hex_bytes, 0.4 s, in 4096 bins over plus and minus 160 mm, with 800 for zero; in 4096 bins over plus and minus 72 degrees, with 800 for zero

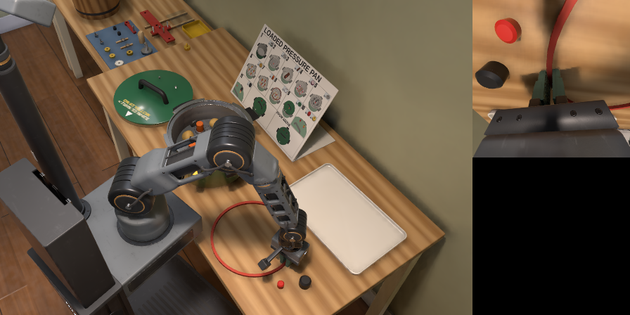R 147 1238 637, 0 100 0, -78 0 62, 9. Base. Camera 1254, 0 77 64, 100 0 0

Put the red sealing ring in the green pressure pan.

7FF7FD644800800800FFF800800800
